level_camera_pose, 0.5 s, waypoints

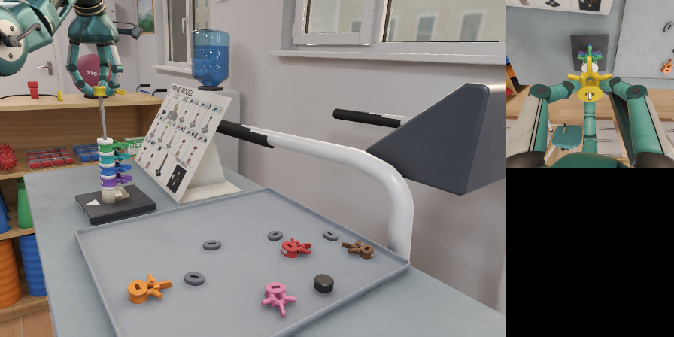R -334 82 779, 0 100 0, 12 0 -99, 31, tips 0 -25 152, 22 13 153, -18 10 152. Base. Camera 1231, 1 31 95, 100 -4 0
R417520445500600500512500401031t500500500i500500500m500500500 B500500500

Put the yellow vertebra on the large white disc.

R417527445500600500512500401016t500504499i495497498m504498498
